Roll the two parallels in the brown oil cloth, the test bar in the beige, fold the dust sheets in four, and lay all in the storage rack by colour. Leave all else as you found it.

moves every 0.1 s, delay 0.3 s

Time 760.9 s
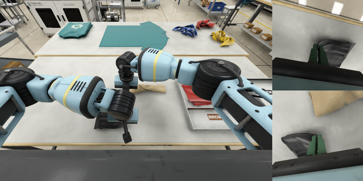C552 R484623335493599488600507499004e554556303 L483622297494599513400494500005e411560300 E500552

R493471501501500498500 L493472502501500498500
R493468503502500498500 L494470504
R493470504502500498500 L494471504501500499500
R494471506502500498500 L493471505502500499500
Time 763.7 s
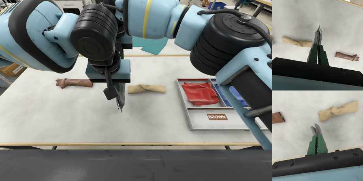C552 R481577348500600502600500500004e543530301 L480577310501598521400501501005e404534298 E500552

hold
hold
hold
hold
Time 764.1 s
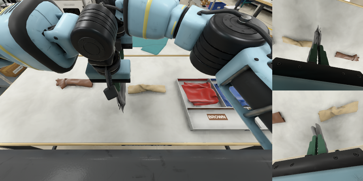C552 R481577348500600502600500500004e542530301 L480577310501598521400501501005e404534298 E500552

hold
hold
hold
hold
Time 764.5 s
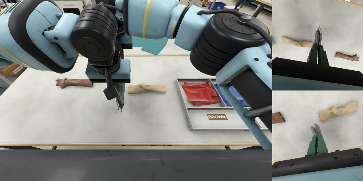C552 R481577348500600502600500500004e542530301 L480577310501598521400501501005e404534298 E500552

hold
hold
hold
hold
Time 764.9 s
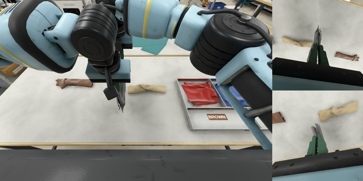C552 R481577348500600502600500500004e542530301 L480577310501598521400501501005e404534298 E500552

hold
hold
B500498500
B500496500
B500494500
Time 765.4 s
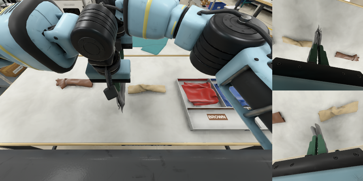C552 R481577348500600502600500500004e542530301 L480577310501598521400501501005e404534298 E500552

B500492500
B501490500
B501488500
R501500501 B500486500
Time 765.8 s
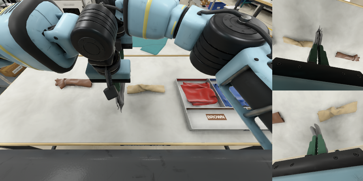C552 R481577348500600502600500500004e543530301 L480577310501598521400501501005e404534298 E500552

B500484500
B500482499
B501480499
B501479500
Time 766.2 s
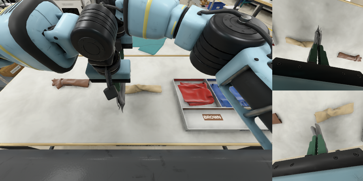C552 R481577349500600502600500500004e543530301 L480577310501598521400501501005e404534298 E500552

B501477500
B500475500
B500474500
B501472500
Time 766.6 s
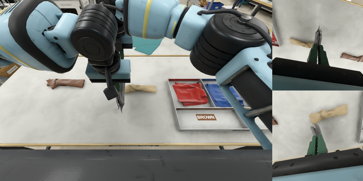C552 R481577349500600502600500500004e543530301 L480577310501598521400501501005e404534298 E500552

B501470499
B501469499
B501468500
B501467500
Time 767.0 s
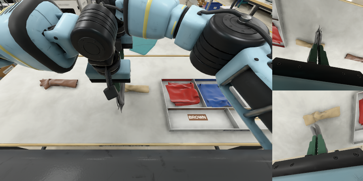C552 R481577349500600502600500500004e543530301 L480577310501598521400501501005e404534299 E500552

B500466500
B500465500
B501463500
B501462499
